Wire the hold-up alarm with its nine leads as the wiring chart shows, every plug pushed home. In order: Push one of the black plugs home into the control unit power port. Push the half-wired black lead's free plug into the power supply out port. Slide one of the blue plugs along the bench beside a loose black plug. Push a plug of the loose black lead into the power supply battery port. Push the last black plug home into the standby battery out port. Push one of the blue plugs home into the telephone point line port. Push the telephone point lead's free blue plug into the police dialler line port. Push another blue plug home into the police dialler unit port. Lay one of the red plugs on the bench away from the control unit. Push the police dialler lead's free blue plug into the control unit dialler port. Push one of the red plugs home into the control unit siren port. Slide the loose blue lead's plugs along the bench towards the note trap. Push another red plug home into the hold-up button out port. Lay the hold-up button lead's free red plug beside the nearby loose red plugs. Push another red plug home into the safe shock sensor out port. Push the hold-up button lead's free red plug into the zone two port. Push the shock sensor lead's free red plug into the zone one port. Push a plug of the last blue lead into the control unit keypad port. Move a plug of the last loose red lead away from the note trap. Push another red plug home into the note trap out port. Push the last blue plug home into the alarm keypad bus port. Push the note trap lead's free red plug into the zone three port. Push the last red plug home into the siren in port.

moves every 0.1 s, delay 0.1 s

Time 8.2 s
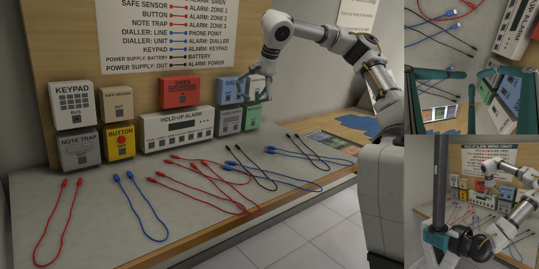C523 R550574505489594531471467590026t500481667i517510668m483510668e643518508

R500498500502499499500
hold
hold
hold
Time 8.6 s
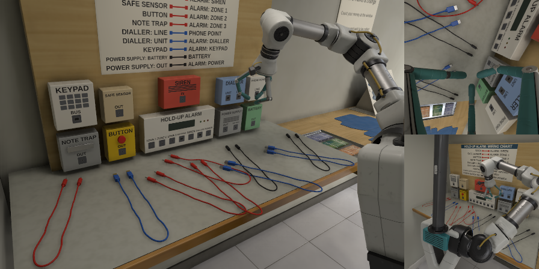C523 R550574505490594532470466589026t500481667i517510668m483510668e642518507

Ri493496504m507496504
hold
Ri493496504m507496504
Ri493496503m507496503
Ri493496503m507496503
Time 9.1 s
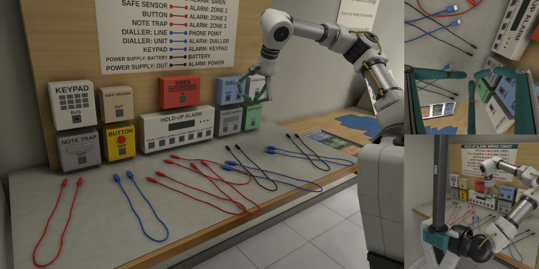C523 R550574505490594532470466589015t500481667i509506672m491506672e642518507

Ri493496503m507496503
Ri493496503m507496503
Ri493496503m507496503
Ri492496502m508497502
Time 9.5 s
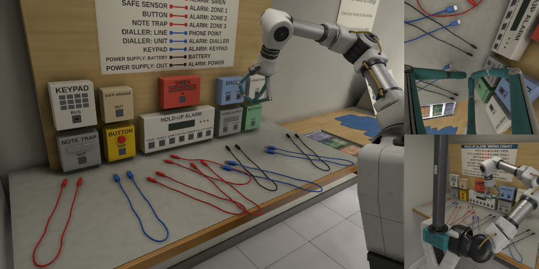C523 R550574505490594532470466589006t500481667i505501678m495501678e642518507

Ri493498503m507498503
Ri495500503m505500503
Ri497501504m503501504
Ri499502504m501502504
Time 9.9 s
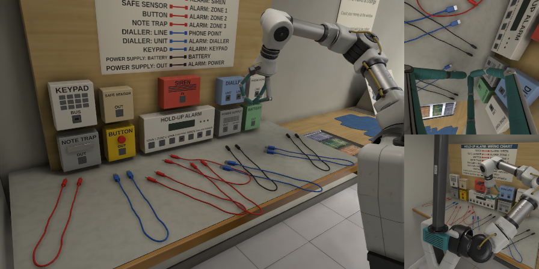C523 R550574505490594532470466589007t500481667i505501687m495501687e642518507

Ri500502504m500502504
R497505499i502503504m498503504
R493515500i503503504m497503504
R486529503i504503504m496503504
R480542505500501500500i504502504m496502504
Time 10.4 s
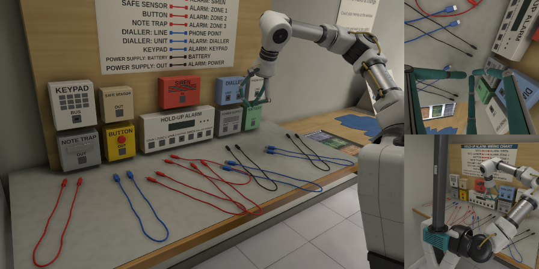C523 R548578506489594532470466589013t500481667i509505693m491505693e641519508

R477550506i504502504m496502504
R476553506500502500500i504502504m496502504e476520507
R478550505i504502503m496502503
R481544504500502500500
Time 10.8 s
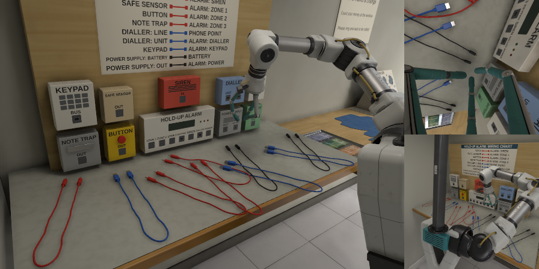C523 R541595508491594532472466590022t500481667i514508698m486508698e633525511

R484536503i501501501m499501501
R487528503
R491519501501501501500
R495510500
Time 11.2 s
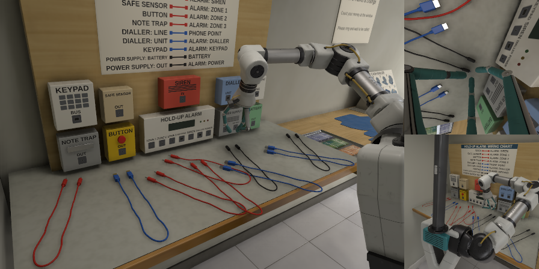C523 R537605510491594532473466590023t500481667i515509699m485509699e628530512

R498503499
R499499499500500500500
hold
hold
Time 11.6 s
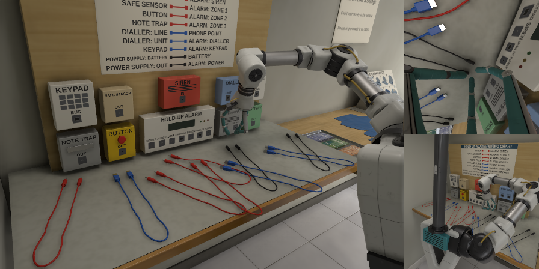C523 R536606510491594533474466590023t500481667i515509699m485509699e628530512

R497512498
R494525498
R493537498
R493539499500499500500e489516504
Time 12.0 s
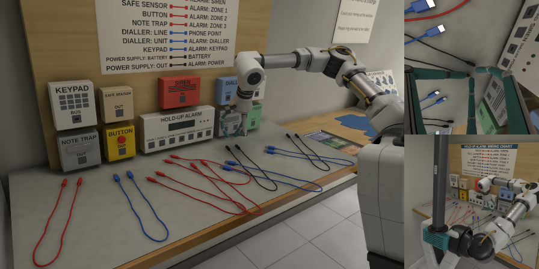C523 R534613510491594533474466590023t500481667i515509699m485509699e625533513

R496533499
R498524499
R499514499
hold
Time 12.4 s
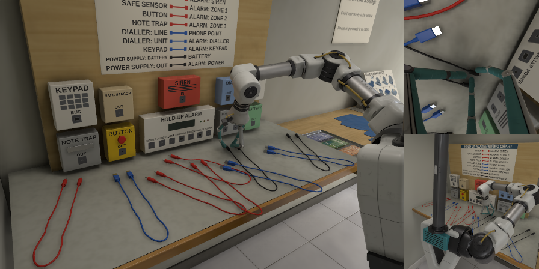C523 R533622510491594533473466590023t500481667i515509699m485509699e623536513

hold
hold
R500499499
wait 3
R500499500
hold
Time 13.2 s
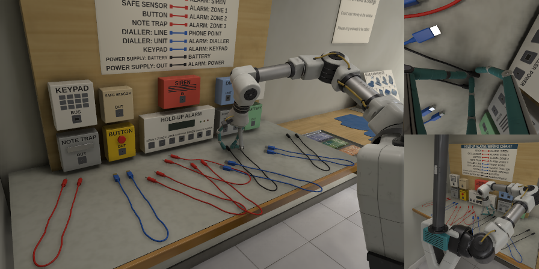C523 R533623510491594533473466590023t500481667i515509699m485509699e623537514

hold
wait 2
Ri494497500m506497500
hold
Ri494496500m506496500
